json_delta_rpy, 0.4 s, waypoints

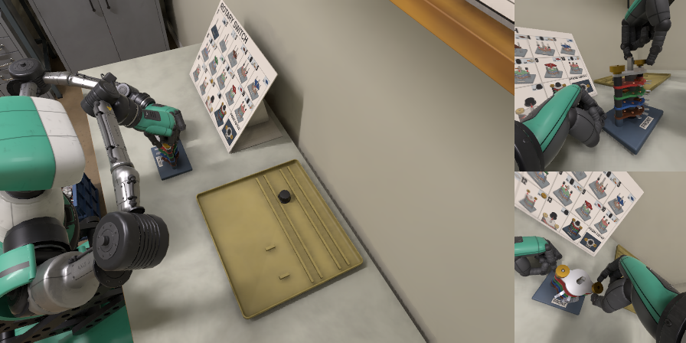R 480 34 132, 0 0 -100, 99 -12 0, 15, tips 15 26 124, 16 67 125, 6 45 65, -10 42 58, -22 41 52. L 517 127 24, 6 -74 -67, -78 39 -49, 0, tips 21 -44 80, 18 -45 124, 6 -43 74, -10 -40 67, -22 -39 60. Base. Camera 432 -577 806, 27 51 -82, 89 -45 2

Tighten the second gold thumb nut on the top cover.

{"right": {"position": {"x": 0.0, "y": 0.0, "z": 0.2}, "grip": 0.04, "thumb": {"thumb_x": -14.8, "thumb_y": 8.4, "thumb_z": 0.1}, "index": {"index_x": 14.8, "index_y": -8.5, "index_z": 0.0}, "middle": {"middle_x": 0.0, "middle_y": 0.0, "middle_z": 2.3}, "ring": {"ring_x": 0.0, "ring_y": -0.1, "ring_z": 2.3}, "little": {"little_x": 1.0, "little_y": 0.0, "little_z": 2.0}}, "left": {"position": {"x": 0.1, "y": -0.2, "z": -0.1}, "thumb": {"thumb_x": 0.0, "thumb_y": 0.0, "thumb_z": 0.7}, "index": {"index_x": -0.9, "index_y": -2.1, "index_z": 0.6}, "ring": {"ring_x": 0.2, "ring_y": 0.1, "ring_z": -0.2}, "little": {"little_x": 0.0, "little_y": 0.0, "little_z": -0.1}}, "base": {"forward": 0.1, "left": 0.0, "turn_left": 0.0}}
